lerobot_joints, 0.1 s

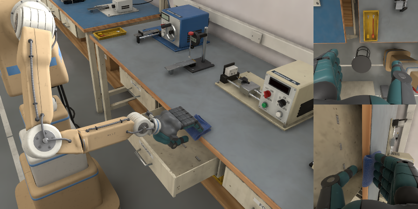R joints -21 39 106 29 -22 10, 480 -459 147, 87 0 -50, 50 1 87, 50, tips 0 -39 180, 43 37 183, 14 37 183, -14 37 183, -43 37 183. L joints -62 147 44 -7 75 -132, 473 699 461, 3 0 -100, 0 -100 0, 156, tips 0 97 180, 43 -93 183, 14 -93 183, -14 -93 183, -43 -93 183. Torso joints 523. Camera -115 -1193 942, 42 70 -58, 86 -52 0
{"right_j1.pos": -20.7, "right_j2.pos": 39.4, "right_j3.pos": 106.0, "right_j4.pos": 28.7, "right_j5.pos": -21.8, "right_j6.pos": 10.3, "right_grip.pos": 32, "right_thumb_x.pos": 0.0, "right_thumb_y.pos": -39.5, "right_thumb_z.pos": 180.0, "right_index_x.pos": 42.7, "right_index_y.pos": 36.6, "right_index_z.pos": 183.3, "right_middle_x.pos": 14.2, "right_middle_y.pos": 36.6, "right_middle_z.pos": 183.3, "right_ring_x.pos": -14.2, "right_ring_y.pos": 36.6, "right_ring_z.pos": 183.3, "right_little_x.pos": -42.7, "right_little_y.pos": 36.6, "right_little_z.pos": 183.3, "left_j1.pos": -62.3, "left_j2.pos": 146.7, "left_j3.pos": 43.7, "left_j4.pos": -7.3, "left_j5.pos": 75.3, "left_j6.pos": -132.3, "left_grip.pos": 100, "left_thumb_x.pos": 0.0, "left_thumb_y.pos": 96.6, "left_thumb_z.pos": 180.2, "left_index_x.pos": 42.7, "left_index_y.pos": -93.4, "left_index_z.pos": 183.4, "left_middle_x.pos": 14.2, "left_middle_y.pos": -93.4, "left_middle_z.pos": 183.4, "left_ring_x.pos": -14.2, "left_ring_y.pos": -93.4, "left_ring_z.pos": 183.4, "left_little_x.pos": -42.7, "left_little_y.pos": -93.4, "left_little_z.pos": 183.4, "t1.pos": 522.8}

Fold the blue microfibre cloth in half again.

{"right_j1.pos": -20.3, "right_j2.pos": 39.8, "right_j3.pos": 106.3, "right_j4.pos": 28.4, "right_j5.pos": -22.5, "right_j6.pos": 11.2, "right_grip.pos": 27, "right_thumb_x.pos": 0.0, "right_thumb_y.pos": -35.5, "right_thumb_z.pos": 180.0, "right_index_x.pos": 42.7, "right_index_y.pos": 31.6, "right_index_z.pos": 183.3, "right_middle_x.pos": 14.2, "right_middle_y.pos": 31.6, "right_middle_z.pos": 183.3, "right_ring_x.pos": -14.2, "right_ring_y.pos": 31.6, "right_ring_z.pos": 183.3, "right_little_x.pos": -42.7, "right_little_y.pos": 31.6, "right_little_z.pos": 183.3, "left_j1.pos": -62.4, "left_j2.pos": 146.7, "left_j3.pos": 43.7, "left_j4.pos": -7.3, "left_j5.pos": 75.3, "left_j6.pos": -132.3, "left_grip.pos": 100, "left_thumb_x.pos": 0.0, "left_thumb_y.pos": 96.6, "left_thumb_z.pos": 180.2, "left_index_x.pos": 42.7, "left_index_y.pos": -93.4, "left_index_z.pos": 183.4, "left_middle_x.pos": 14.2, "left_middle_y.pos": -93.4, "left_middle_z.pos": 183.4, "left_ring_x.pos": -14.2, "left_ring_y.pos": -93.4, "left_ring_z.pos": 183.4, "left_little_x.pos": -42.7, "left_little_y.pos": -93.4, "left_little_z.pos": 183.4, "t1.pos": 522.8}
